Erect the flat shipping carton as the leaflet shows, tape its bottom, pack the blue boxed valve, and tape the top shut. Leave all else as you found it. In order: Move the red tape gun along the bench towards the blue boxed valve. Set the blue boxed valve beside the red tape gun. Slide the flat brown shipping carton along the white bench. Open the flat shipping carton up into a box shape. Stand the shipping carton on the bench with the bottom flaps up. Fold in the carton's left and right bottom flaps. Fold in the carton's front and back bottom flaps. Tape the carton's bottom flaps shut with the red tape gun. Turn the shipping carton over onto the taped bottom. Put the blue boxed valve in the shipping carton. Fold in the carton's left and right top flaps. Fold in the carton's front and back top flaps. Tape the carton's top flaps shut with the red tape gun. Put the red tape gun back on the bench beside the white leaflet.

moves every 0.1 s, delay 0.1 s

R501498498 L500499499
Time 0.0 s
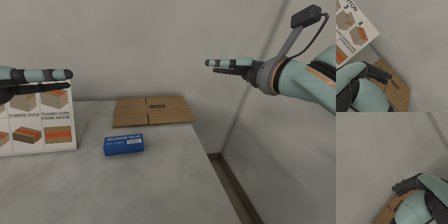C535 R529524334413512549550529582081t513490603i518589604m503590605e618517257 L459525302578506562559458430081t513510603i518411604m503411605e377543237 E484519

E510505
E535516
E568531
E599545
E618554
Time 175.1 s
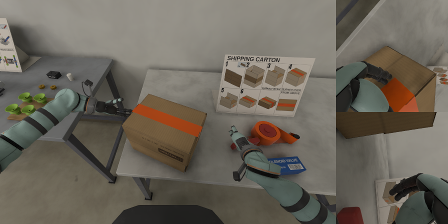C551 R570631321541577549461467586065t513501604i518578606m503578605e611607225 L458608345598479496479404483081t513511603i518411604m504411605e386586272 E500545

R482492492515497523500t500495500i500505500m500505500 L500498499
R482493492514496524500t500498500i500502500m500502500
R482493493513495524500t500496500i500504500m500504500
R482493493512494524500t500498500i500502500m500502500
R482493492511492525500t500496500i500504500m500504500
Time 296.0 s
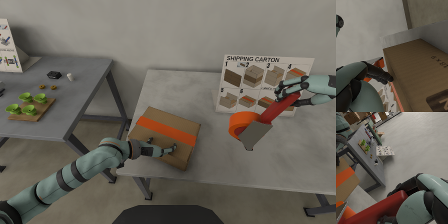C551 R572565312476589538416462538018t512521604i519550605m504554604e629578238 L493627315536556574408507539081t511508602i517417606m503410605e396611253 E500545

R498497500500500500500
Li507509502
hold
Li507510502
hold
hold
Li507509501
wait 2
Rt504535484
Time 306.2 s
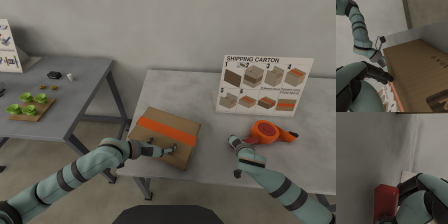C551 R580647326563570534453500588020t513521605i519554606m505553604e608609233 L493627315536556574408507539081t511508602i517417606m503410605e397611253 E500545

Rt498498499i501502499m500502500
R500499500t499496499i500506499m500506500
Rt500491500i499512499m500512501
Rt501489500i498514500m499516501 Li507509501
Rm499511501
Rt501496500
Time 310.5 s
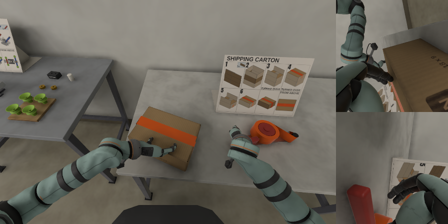C551 R579638325569570517476500597048t513509604i518569606m504570605e596617237 L493627315536556574408507539081t511508602i517417606m503410605e397611253 E500545

R511520504e509495498
R508517503e506496499
R504510501
hold
hold
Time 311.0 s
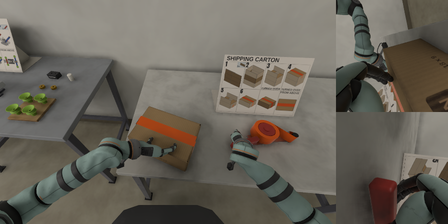C551 R584647327569571517476500597048t513509604i518569606m504570605e600615236 L493627315536556574408507539081t511508602i517417606m503410605e397611253 E500545

Rt500503500i500498500m500497500
Rt500505500i500496500m500495500
Ri500496500m500495500 Li508510502
Rt500505500i500495500m500495500
Rt500504500i500495500m500495500
Rt500504500i500494500m500495500
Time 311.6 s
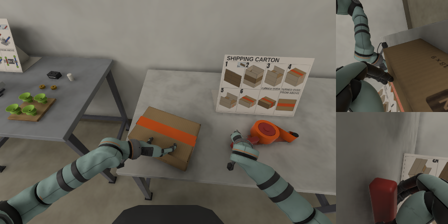C551 R584647327569571518475500597038t513515604i518564606m504564605e600615236 L493627315536556574408507539081t511508602i518417606m503410605e397611253 E500545

Rt500504500i500494500m500495500 Li508509501
Rt500504500i500494500m500495500
Rt500504500i500493500m500495500 Li508508501
Rt500504500i500493500m500495500
Rt500504500i500493500m500495500
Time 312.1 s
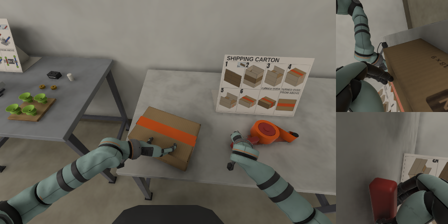C551 R584647327569571518475500597024t513520604i518555606m504557605e600615236 L493627315536556574408507539081t511508602i518417606m503410605e397611253 E500545

Rt500499500i500493500m500495500 Li507509502
Ri500498499m500495500
Rm500494500
Rm500494500
Rt500509499i499493499m500498499
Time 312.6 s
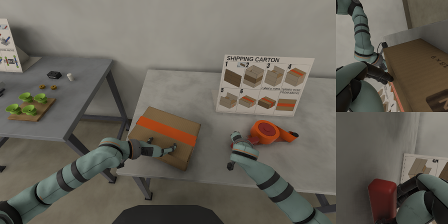C551 R584647327569571518475500597020t513518605i518551605m504550606e600615236 L493627315536556574408507539081t511507602i518417606m503410605e397611253 E500545

Rt502522494i499486495m500495496
Rt503532488i499480491m500492494
Rt504534486i499479490m500490495
Ri499478490 Li507508501
hold
Ri500477489m501489495
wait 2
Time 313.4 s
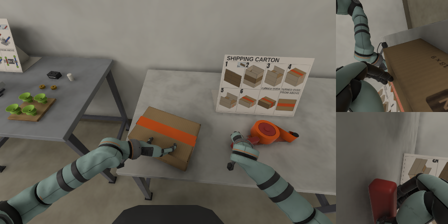C551 R584647327569571518475500597016t513521604i518549606m504550605e600615236 L493627315536556574408507539081t511508602i518417606m503410605e397611253 E500545

hold
R504483501 Li507509502
R510466503
R512460504 Li507510502
R512459503e509492507
R512459503m500486493e509492508
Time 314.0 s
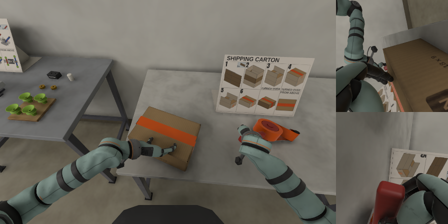C551 R588634328568571517475500597016t509522604i518549606m504552607e603613237 L493627315536556574408507539081t511508602i518417606m503410605e397611253 E500545

R513459504e508492510
R515459504e508492511
R517459504500501500500t509531487m500485492e509490511
R521460505500501503500e510488512 Li507509501
R524461506499501506500
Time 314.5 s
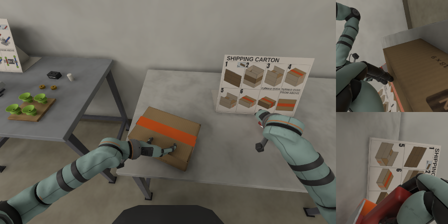C551 R597612330567572517475500597016t509521604i518548605m502552607e608608242 L493627315536556574408507539081t511508602i518417606m503410605e397611253 E500545

R528464508498500508500
R532468509497500511500
R535473509497501514500t506533486m503488493 Li507510502
R535477509497501515500 Li507511502
R533478508496500516500
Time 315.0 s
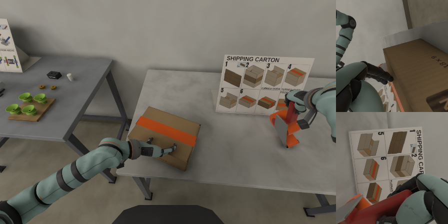C551 R614596334549586512476500597016t514521604i518548606m502550606e615598249 L493627315536556574408507539081t511508602i518417606m503410605e396611253 E500545

R529476507496500516500 Li507510502
R522471505497499515500
R514467503498498513500
R501464500499496511500t502533487m500490495
R488463496500493509500e507479507 Li507509501
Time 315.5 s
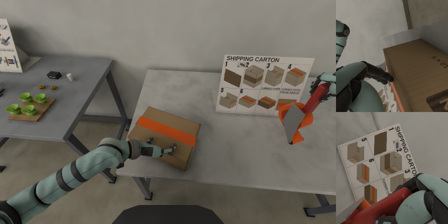C551 R626582337521598507473499596016t515520605i518549606m504549605e622584255 L493627315536557574408507539081t511508602i518418606m503410605e396610253 E500545

R475466492501489506500
R465470490502486505500 Li507508501
R458473488503485505500
R454475486504484504500e501495502 Li507509502
R453476486504483504500
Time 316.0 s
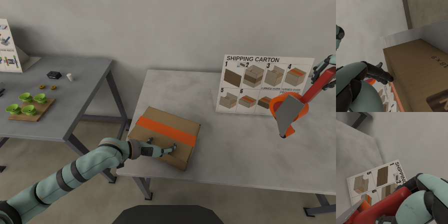C551 R609566332507599513452492587016t515520605i518549606m503549605e626575256 L493627315536556574408507539081t511508602i518417606m503410605e396610253 E500545

R453476487503482504500t501533486
R453476487503483504500
R452476487504483505500e497494512
R452476486504483505500e494495517
R452476487503483505500e493493519
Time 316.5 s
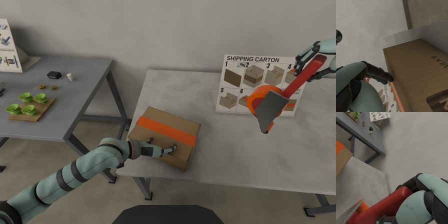C551 R583554325495598521427482566016t513521605i518549606m502549605e625570260 L493627315536556574408507539081t511508602i518417606m503410605e396610253 E500545

R452478489503483504500e491493522 Li507508501
R452480493503485504500
R452484498503488504500t501532487i498477488
R451489504503491503500e480498531
R450494511502494502500e474501535
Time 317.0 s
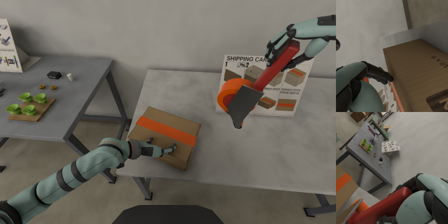C551 R557544322483596523414475544016t513521604i518548606m502550605e620564273 L493627315536556574408507539081t511508602i518417606m503410605e397611253 E500545

R449498516501497502500e471501534
R449500520e467502533
R450501521 Li506509502
R450502521 Li506510502
R449503521e460504526
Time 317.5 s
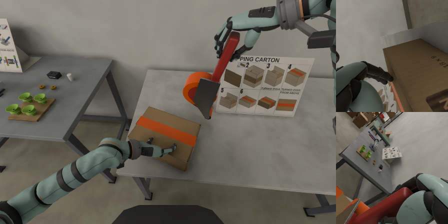C551 R531544332481596522412474540016t511521604i519548606m502551606e604563291 L493627315536556574408507539081t511508602i518417606m503410605e397611253 E500545

R449503521e457505524
R449503520e457503520
R449503518t505532487m502487494
R448503516
R447505514
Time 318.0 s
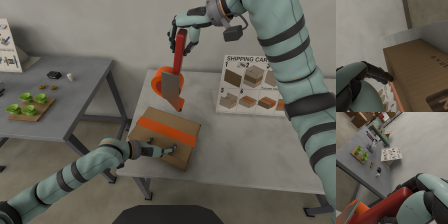C551 R503547343481596522412474540016t510521604i519548606m504551606e581562303 L493627315536556574408507539081t511507602i518417606m503410605e397611253 E500545

R447506511e455504508
R447507508
R447509505t506532487i497477488m499487494
R449512502
R450515499e468502497
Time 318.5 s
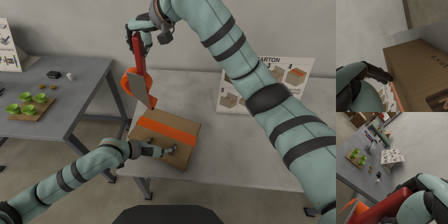C551 R475552348481596522412474540016t511521604i519548606m504551606e558561307 L493627314536556574408507539081t511507602i517417606m503410605e397611253 E500545

R452520495e478496498 Lt505499501
R458523493e486491500 Lt506499501
R475515495t507532487e493495500 Lt502499500
R492504497e498501499 Lt506499500
Re501501499
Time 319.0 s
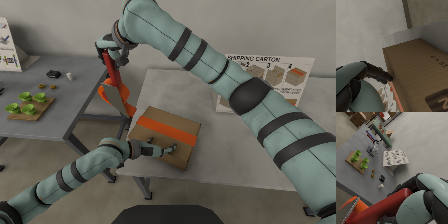C551 R455561346481596523412473540016t512521604i518548606m504551606e547558307 L493627314536556575408507539081t510507603i517416606m503410605e398611252 E500545

hold
hold
R500498499500499501500 Lt504499500
Lt506499500
hold
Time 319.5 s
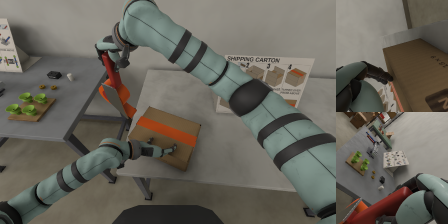C551 R455562346480595522412473539016t514520605i518549606m504550606e547559307 L493627315536556574408507539081t511507602i517416606m503410605e397611253 E500545

Li507511502
hold
Rt502532487i498476487m500490495
Lt505499500
Lt503499500
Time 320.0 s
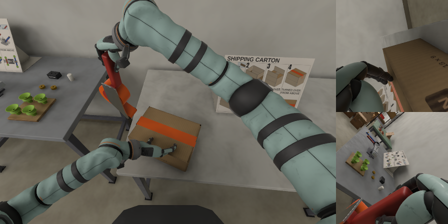C551 R455562346480595522412473539016t514520605i518549606m503550606e547559307 L493627315536556574408507539081t511507602i517416606m503410605e397611253 E500545

Lt506499500
hold
Lt505499501i507511502
Lt503499501
Lt506499501
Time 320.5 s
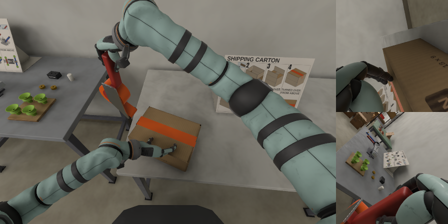C551 R455562346480595522412473539016t514520605i518549606m503550606e547559307 L493627315536556574408507539081t510507602i517416606m503410605e397611253 E500545

hold
hold
hold
hold
hold
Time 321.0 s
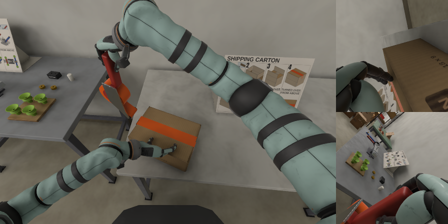C551 R455562346480595522412473539016t514520605i518549606m503550606e546559307 L493627315536556574408507539081t511507603i517416606m503410605e397611252 E500545

hold
Rt501532487
Lt503499500
Lt506500500
hold
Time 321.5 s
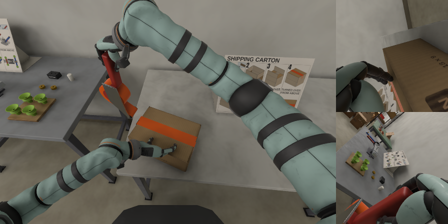C551 R455562346480595522412473539016t513521604i518549606m503550606e546559307 L493627315536556574408507539081t511507603i517416606m503410605e397611253 E500545

Lt504499500
Lt506500500
hold
hold
hold
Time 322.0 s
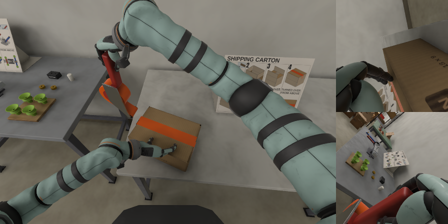C551 R455562346480595522412473539016t511521604i518548606m503550606e546559307 L493627315536556574408507539081t511507603i517416606m503410605e397611253 E500545

hold
Li507510502
hold
hold
hold
hold
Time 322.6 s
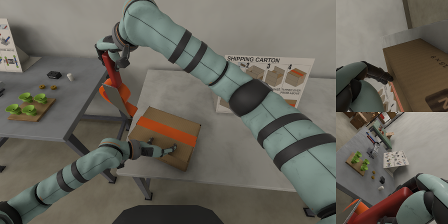C551 R455562346480595522412473539016t511521604i518548606m503550606e546559307 L493627315536556574408507539081t511507603i517416606m503410605e397611253 E500545

hold
Li508509501
hold
R501501500t505531488i499475487m501488494
R502514501497500499500e503504500
R503526502493499498500e506502501 Lt502499500i507510502
R505527502493499496500e504501501 Li507511502
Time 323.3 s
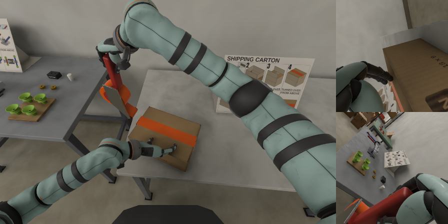C551 R455565346481596520412474540016t512521604i517549606m503550606e547559307 L493627315536556574408507539081t511507603i518416605m503410605e397611253 E500545

R505521501493499494500 Lt506500500
R505515499493499492500
R505509498494500490500
R505504498494500489500t502532487m501490496
R505500498494500487500
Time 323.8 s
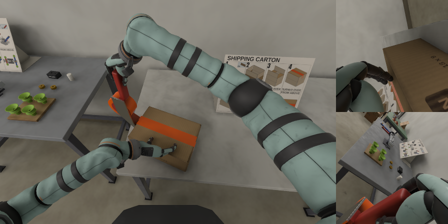C551 R458577346494600507409492541016t513520605i517548606m503549605e546558307 L493627314536556574408507539081t511507602i518416605m503410605e397611252 E500545

R506499497494500486500m501492497
R506499497494500487500
R504498498496500491500
R503497499t502530489m500487495
hold
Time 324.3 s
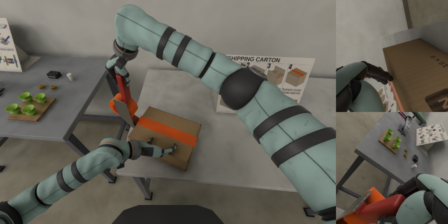C551 R460578345512599497409512541017t513522604i517551606m505552606e540551306 L494627314536556574408507539081t511507603i518416605m503410605e398611252 E500545

hold
hold
hold
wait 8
R507490497500500498500
R511483495501500500500
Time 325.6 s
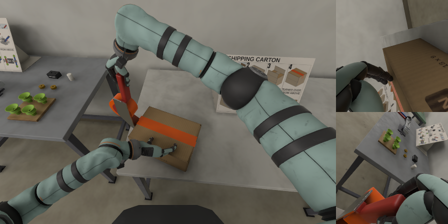C551 R461578345512599498409512541017t513522604i517551606m505552606e540551306 L493627314536556574408507539081t511507603i518416605m503410605e398611252 E500545

R513482494501501502500
R514484494501500504500t502528489i499472485m499486494
R515486494502500504500
R515488493502500505500
R515491493502500505500
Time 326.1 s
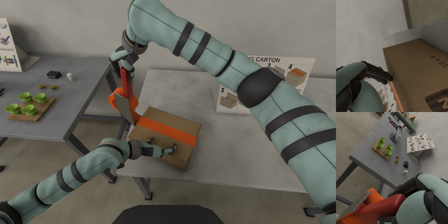C551 R466570343501600504409499541017t513522604i518551606m503551606e551552308 L493627314536556574408507539081t511507602i518416605m503410605e398611252 E500545

R515493493502500505500
R514494494501500504500
R514495494501500503500t503530488i498473485m501488494
R514496494501500503500 Lt503499500
R514497494501500503500 Lt506499500
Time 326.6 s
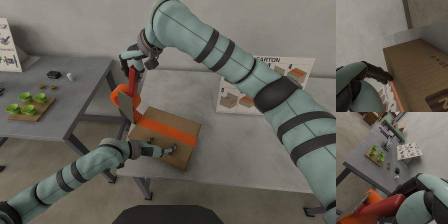C551 R473567340489599509410486541017t513521604i518550606m503551606e563558308 L493627314536556574408507539081t511507602i518416605m503410605e397611252 E500545

R514498493501500503500
R515499493501500503500
R516499493501500503500
R516500493501500503500 Lt505499500
R516501493501500503500 Lt506499500
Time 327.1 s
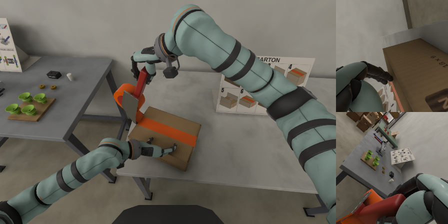C551 R480567336480597513412476540017t513521604i518550606m503550606e573563305 L493627315536556574408507539081t511507602i518416605m503410605e397611253 E500545

R516502493501500502500 Lt505499501
R510501495 Lt503499500
Lt506499501
Lt506499500
hold
